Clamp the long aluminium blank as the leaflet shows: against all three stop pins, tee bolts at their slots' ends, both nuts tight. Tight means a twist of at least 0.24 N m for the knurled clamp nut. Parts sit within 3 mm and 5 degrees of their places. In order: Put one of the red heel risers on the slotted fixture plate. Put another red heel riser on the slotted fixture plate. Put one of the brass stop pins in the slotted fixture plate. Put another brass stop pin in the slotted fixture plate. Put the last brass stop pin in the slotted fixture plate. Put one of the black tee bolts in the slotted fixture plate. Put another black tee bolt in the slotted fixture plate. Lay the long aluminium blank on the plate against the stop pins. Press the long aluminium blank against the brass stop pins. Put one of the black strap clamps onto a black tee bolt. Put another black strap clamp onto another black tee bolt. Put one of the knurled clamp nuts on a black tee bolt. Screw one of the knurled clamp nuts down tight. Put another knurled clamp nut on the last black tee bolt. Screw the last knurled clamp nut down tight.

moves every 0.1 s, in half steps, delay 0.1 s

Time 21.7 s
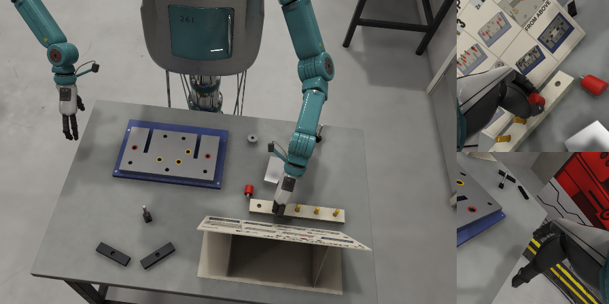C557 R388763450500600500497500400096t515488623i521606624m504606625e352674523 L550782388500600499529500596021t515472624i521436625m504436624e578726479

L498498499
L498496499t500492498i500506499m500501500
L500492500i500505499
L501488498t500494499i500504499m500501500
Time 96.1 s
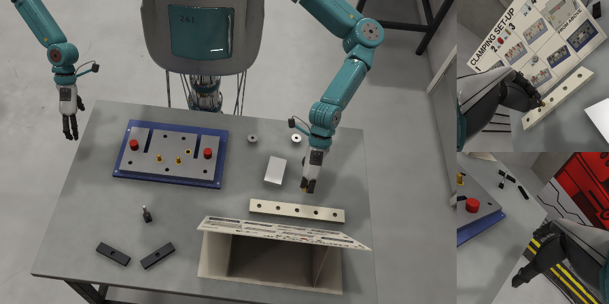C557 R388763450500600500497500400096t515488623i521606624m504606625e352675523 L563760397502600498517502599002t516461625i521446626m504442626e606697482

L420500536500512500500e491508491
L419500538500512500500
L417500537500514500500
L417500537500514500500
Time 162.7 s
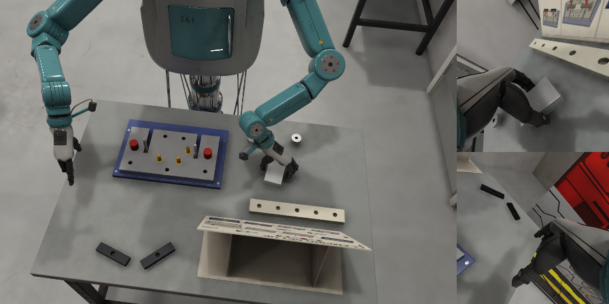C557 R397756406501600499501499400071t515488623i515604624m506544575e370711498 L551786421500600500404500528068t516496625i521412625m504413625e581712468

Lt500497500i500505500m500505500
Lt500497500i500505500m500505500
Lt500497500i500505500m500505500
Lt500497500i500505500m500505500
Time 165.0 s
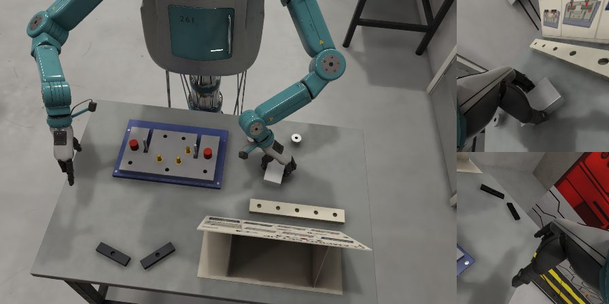C557 R397756406501600499501499400071t515488623i515604624m506544575e370711498 L551785421500600500404500528053t516491625i521423626m505422626e582711468

L500486500
L500488500
hold
hold
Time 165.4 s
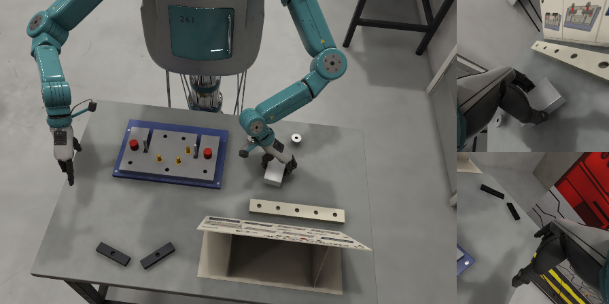C557 R397756406501600499501499400071t515488623i515604624m506544575e370711498 L551783421500600500404500528053t516491625i521423626m505422626e582711468

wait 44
L500496500
L497488500500502500500e503490495
L497478500500506500500
L494466501500510500500
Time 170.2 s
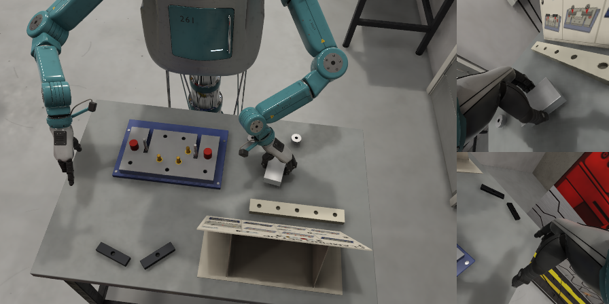C557 R397756406501600499501499400071t515488623i515604624m506544575e370711498 L551780421500600500405500531053t516491625i521423626m505422626e583709467

L490456503500514500500
L487442501500518500500
L484436501500520500500
L476436503500520500500e510470490
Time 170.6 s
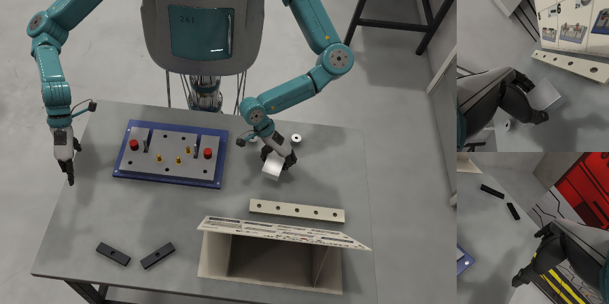C557 R397756406501600499501499400071t515488623i515604624m506544575e370711498 L548770421500600500409500541053t516491625i521423626m505422626e586705467

L467440506500520500500
L457448509500520500500
L450460511502520501500
L454474509502522501500
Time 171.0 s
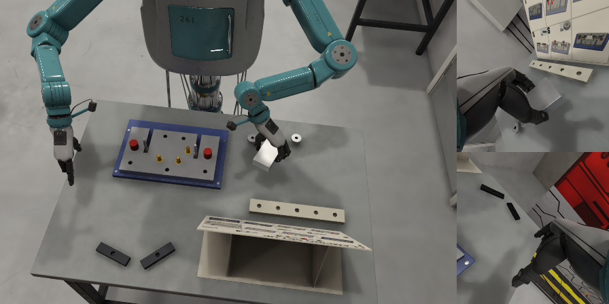C557 R397756406501600499501499400071t515488623i515604624m506544575e370711498 L540760423500600500416500554053t516491625i521423626m505422626e585701464

L458482507500526500500
L455486507500528500500e483490486
L449490510500526500500
L440492511500526500500
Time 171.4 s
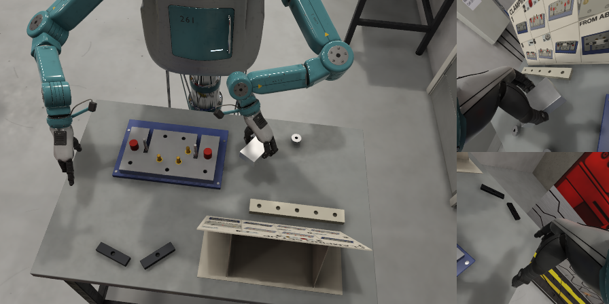C557 R397756406501600499501499400071t515488623i515604624m506544575e370711498 L528757425500600500430500571053t516491625i521423626m505422626e581700461

L435496512500526500500
L430496512500526500500
L430498512502526501500e458498483
L433498511502526501500
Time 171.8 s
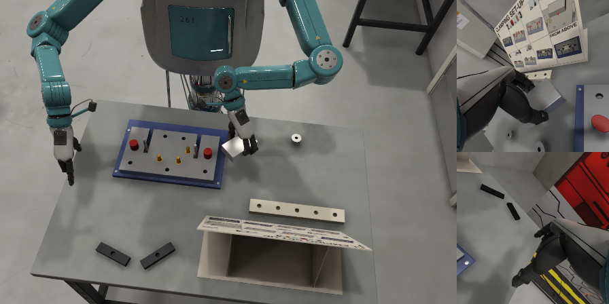C557 R397756406501600499501499400071t515488623i515604624m506544575e370711498 L514757427500600500445500583053t516491625i521423626m505422626e573701458

L434498510499526502500
L433498511499526502500
L433498511500526500500
L434498514500526500500e457496489
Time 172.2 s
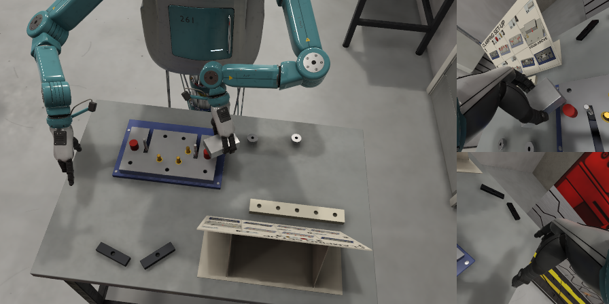C557 R397756406501600499501499400071t515488623i515604624m506544575e370711498 L501757429500600500459500591053t516491625i521423626m505422626e564701455

L435498515500526500500
L436498513500526500500
L435496512500526503500
L433496511500526503500e457492494
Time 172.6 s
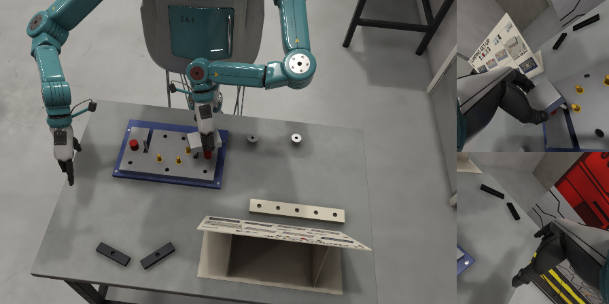C557 R397756406501600499501499400071t515488623i515604624m506544575e370711498 L488757432500600500477500597053t516491625i521423626m504422626e555701454

L433496511500526500500
L431496510500526500500
L431496510499526502500
L439496510499526502500
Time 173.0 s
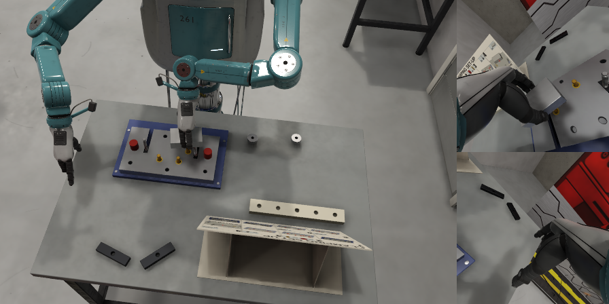C557 R397756406501600499501499400071t515488623i515604624m506544575e370711498 L473757434500600500496500600053t516491625i521423626m504422626e545700453

L446502510500526500500
L454516509500520500500e469500502
L461532507499510502500
L478546504500504503500
